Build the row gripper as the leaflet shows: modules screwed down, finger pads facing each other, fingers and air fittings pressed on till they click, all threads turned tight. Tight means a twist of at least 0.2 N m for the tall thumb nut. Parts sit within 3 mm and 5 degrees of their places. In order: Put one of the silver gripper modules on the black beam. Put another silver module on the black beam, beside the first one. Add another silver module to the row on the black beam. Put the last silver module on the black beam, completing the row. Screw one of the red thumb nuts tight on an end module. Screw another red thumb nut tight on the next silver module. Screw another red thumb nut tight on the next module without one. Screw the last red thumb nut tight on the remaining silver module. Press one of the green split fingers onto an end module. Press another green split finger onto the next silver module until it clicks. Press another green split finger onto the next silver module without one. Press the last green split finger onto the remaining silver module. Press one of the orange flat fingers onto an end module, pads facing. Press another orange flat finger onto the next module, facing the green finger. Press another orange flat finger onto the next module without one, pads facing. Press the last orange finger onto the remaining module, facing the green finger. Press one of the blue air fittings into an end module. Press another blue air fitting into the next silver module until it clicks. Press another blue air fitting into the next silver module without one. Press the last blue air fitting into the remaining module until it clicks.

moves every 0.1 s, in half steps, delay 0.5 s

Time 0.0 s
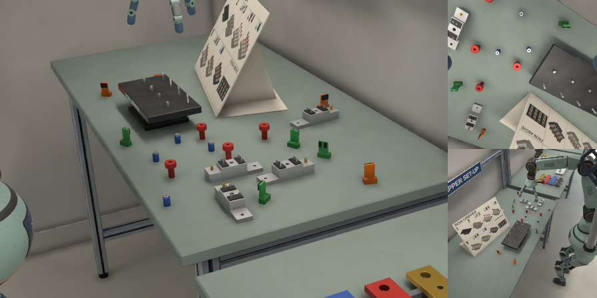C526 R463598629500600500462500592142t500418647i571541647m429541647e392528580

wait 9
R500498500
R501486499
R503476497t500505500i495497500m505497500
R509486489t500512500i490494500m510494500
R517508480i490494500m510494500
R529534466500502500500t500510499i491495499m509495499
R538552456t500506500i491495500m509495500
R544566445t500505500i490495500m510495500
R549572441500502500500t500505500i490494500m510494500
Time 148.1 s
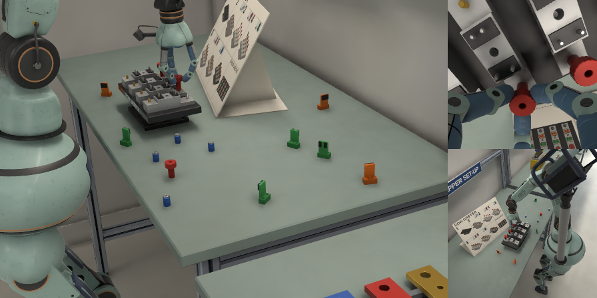C526 R461650677500600500575500566020t500482646i516509646m484509646e412527640

R501500499501616499500
R500500500500616500500
R500500500500616500500
R500500500500616500500
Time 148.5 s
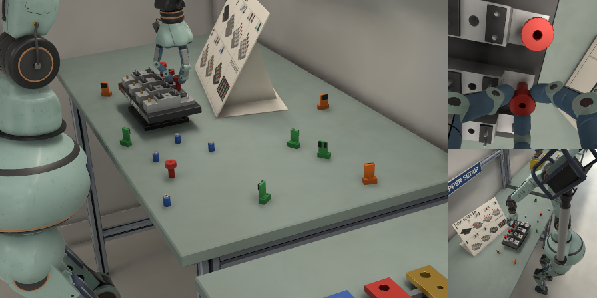C526 R461650677500600500599500485020t500482646i515509646m484509646e412527640

R499500499500618500500
R500500500500616500500
R500500500500612500500t500510496i488493493m512494494
R500500500500598500500t500503499i496498498m504498498
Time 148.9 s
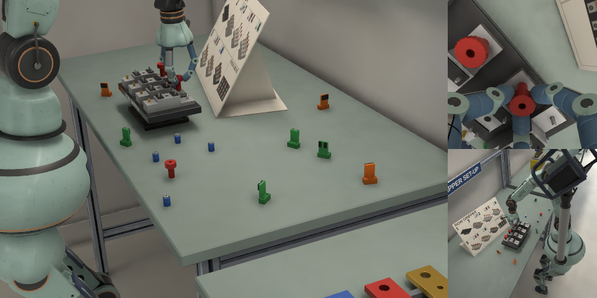C526 R462650677500600500553500415020t500482646i515509646m483508646e412527640

R500500500500578500500t500499500i501500500m499500500
R500500500500544500500t500497500i502502500m497501500
R500500500500514500500t500496500i503502500m497501500
hold
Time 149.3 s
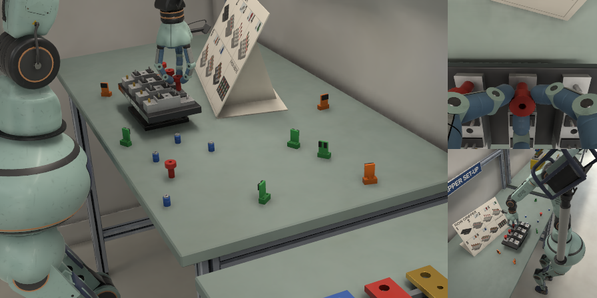C526 R462650677500600500470500405020t500482646i515509646m483508646e412527640

hold
R500500500500470500500t500499500i502501500m499501500
R500500500500436500500t500499500i502501500
R500500500500410500500t500498500m499501500
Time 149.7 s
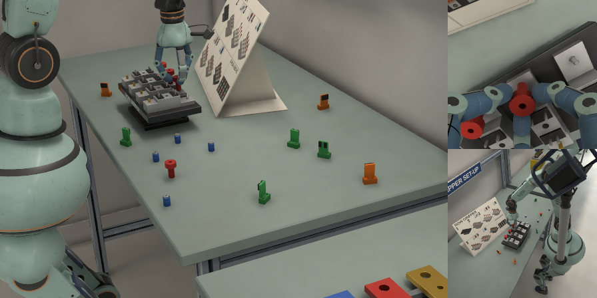C526 R462650677500600500437500422026t500479646i517511646m481510646e412527640

R500500500500394500500
R500500500500386500500
R500500500500384500500
R500500500500384500500m500501500
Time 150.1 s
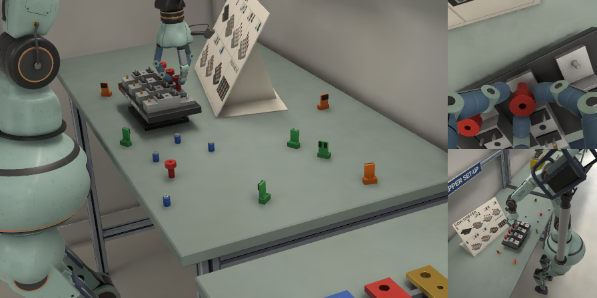C526 R462650677500600500456500410030t500477646i520512646m480511646e412527640

R500500500500384500500i501500500
R500500500500384500500
R500500500500384500500
R500500500500384500500
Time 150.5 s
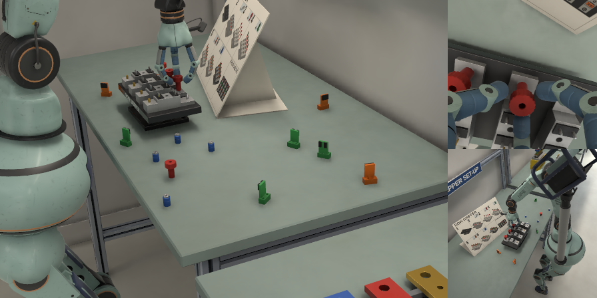C526 R462650677500600500537500407032t500476646i520512646m479511646e412527640

R500500500500384500500
R500500500500384500500
R500500500500386500500
R500500500499384501500
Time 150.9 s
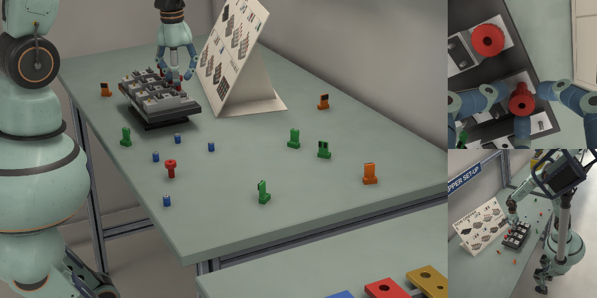C526 R462650677500600500595500469033t500476646i521512646m479512646e412527640

R500500500499382501500
R500500500500382500500
R500500500500384500500
R500500500500384500500
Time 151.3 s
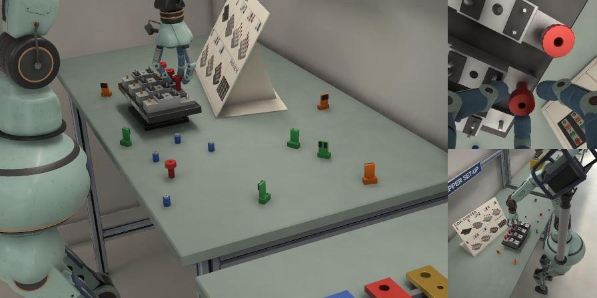C526 R462650677500600500585500553033t500476646i521512646m479512646e412527640

R500500500500382500500
R500500500500384500500
R500500500500384500500
R500500500500384500500
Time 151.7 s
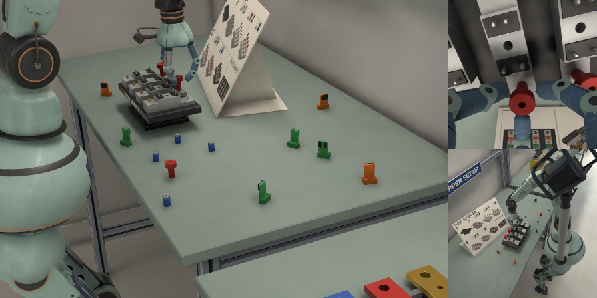C526 R461650677500600500514500599033t500476646i521512646m479512646e412527640

R500500500499384499500m500500501
R500500500499384499500
R500500500500386500500t500504500i497498500m503498500
R500500500500402500500m505497500
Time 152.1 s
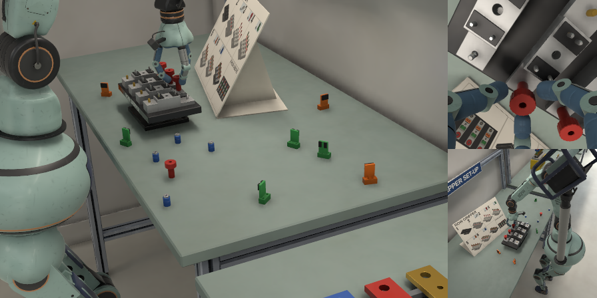C526 R462650677500600500433500574033t500476646i521512646m479512646e412527640

R500500500500424500500
R499500499500458500500t500504500i497498500m504498500
R499500499500492500500t500504501i497498501m501500500
R500500500500530500500i497498501
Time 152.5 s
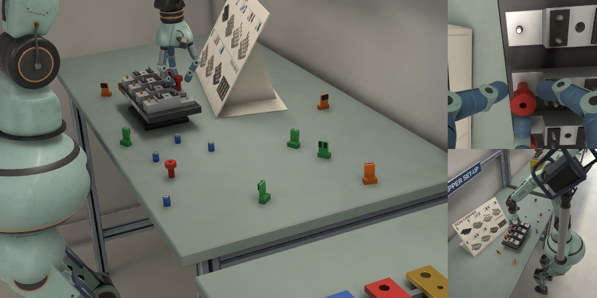C526 R462650677500600500400500496032t500476646i521512646m479512647e412527640

R500500500500562500500t500501500i499500500m502499499
R500500500500588500500t500505497i493497496m509494496
R500500500500606500500t500510495i487494493m514491493
R500500500500614500500t500514493i482491490m518488490
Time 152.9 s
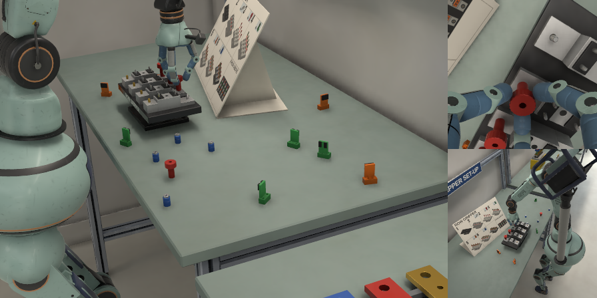C526 R461650677500600500407500463024t500481647i517510646m483510647e412527640

R500500500500616500500
R500500500500616500500
R500500500500616500500
R500500500500616500500m516488490
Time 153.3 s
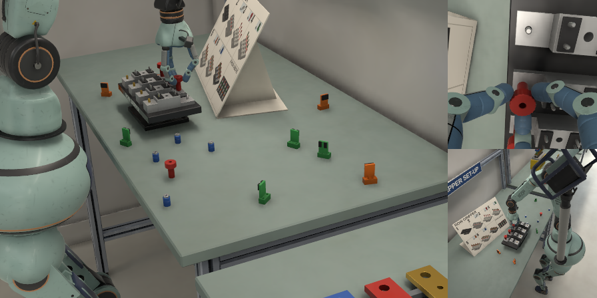C526 R461650677500600500403500523021t500482647i516509646m485510647e412527640

R500500500500616500500
R500500500500616500500
R500500500500616500500
R500500500500616500500
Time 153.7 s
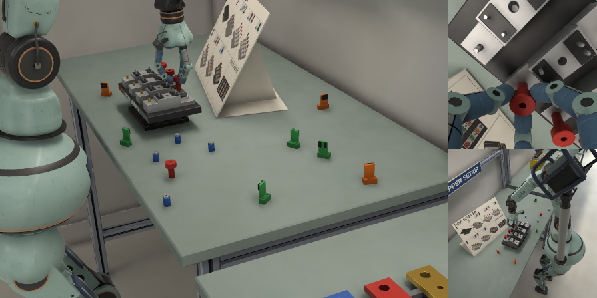C526 R461651677500600500455500589020t500482646i516508646m485509646e412527641

R500500500501618499500
R500500500501616499500
R500500500500616500500
R500500500501616501500
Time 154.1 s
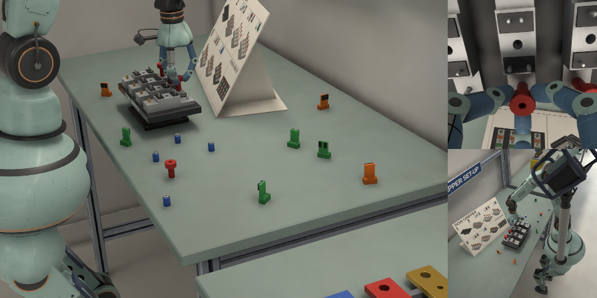C526 R461651677500600499539501592020t500482646i516508646m485509646e412527641

R500500500500616500500
R500500500500616500500
R500500500500618500500i483493491m515488491
R500500500501618499500
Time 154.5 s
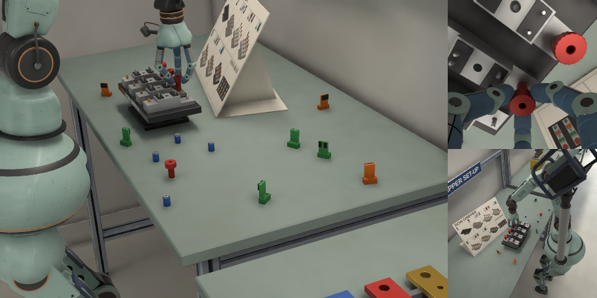C526 R461651677500600500596500529020t500482646i516508646m485509646e412527641

R500500500501616499500
R500500500500616500500
R500500500500616500500
R500500500500616500500
